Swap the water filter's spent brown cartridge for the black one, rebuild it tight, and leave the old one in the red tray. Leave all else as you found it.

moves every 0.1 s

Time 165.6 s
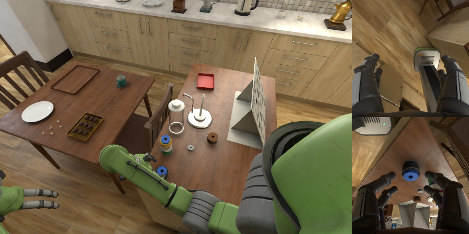C550 R478678324541588523451500587061t519461647i518539647m482539647r482461647e520633274 L388649278500600499588501547126t518574647i518426647m482426647r482574647e441612228 E472550

R497503497502500497500
R500501499
hold
hold
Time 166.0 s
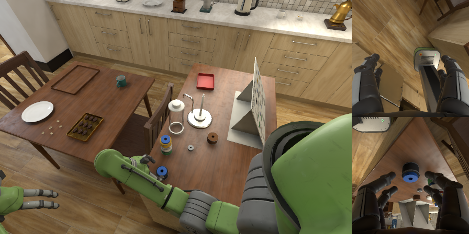C550 R477679323544586525451500587061t519461647i518539647m482539647r482461647e518633274 L388649278500600499588501547126t518574647i518426647m482426647r482574647e440612228 E472550

hold
hold
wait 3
R506507503
R510515506e507508499
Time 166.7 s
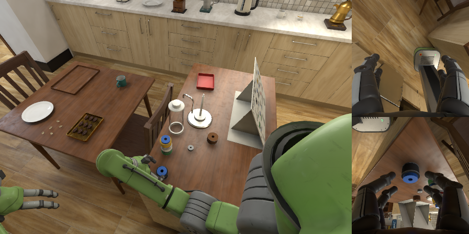C550 R478682324544586524451500587061t519461647i518539647m482539647r482461647e519634274 L388649278500600499588501547126t518574647i518426647m482426647r482574647e440612228 E472550

R513521507e509509498
R513523507
R511520504
R509514502
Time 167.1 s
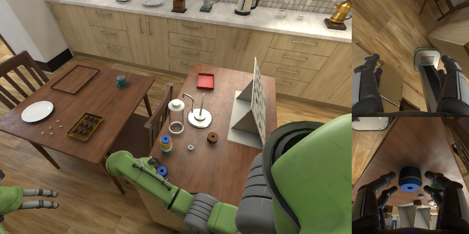C550 R483690326544587524451501587061t519461647i518539647m482539647r482461647e522638273 L388648278500600499588501547126t518574647i518426647m482426647r482574647e440611228 E472550

R507510501
R506508501
R503504501
hold
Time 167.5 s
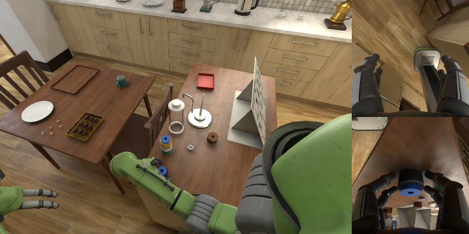C550 R484692327544587525451500587061t519461647i518538646m482539647r482461647e523640273 L388648278500600499588501547126t518574647i518426647m482426647r482574647e440611228 E472550

hold
Rt500503500i500497500m500497500r500503500
Rt500505500i500495500m500495500r500505500
Rt500505500r500505500
Rt500506500i500495500m500495500r500505500
Rt500506500i500495500m500495500r500505500
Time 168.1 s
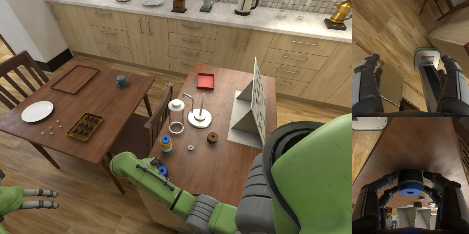C550 R484692327544587525451500587050t519468647i518535646m482533647r482467647e523640273 L388648278500600499588501547126t518574647i518426647m482426647r482574647e440612228 E472550

Rt500506500i500495500m500495500r500505500
Rt500506500i500495500m500495500r500505500
Rt500501500i500495500m500499500r500505500
R501501500t500500499i500501500r500506500
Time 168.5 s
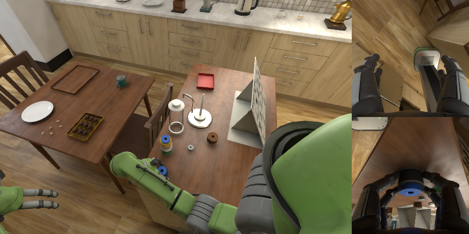C550 R484692327544587525451500587046t519470647i518532647m482532647r482471647e523640273 L388648278500600499588501547126t518574647i518426647m482426647r482574647e440612228 E472550

Rt500506498i500495499m500494499r500505499
Rt500512497i500488497m500486496r500512496
R501499500t500517496i500480495m500478494r500519494
R501489500i500478495m500478494r500519494
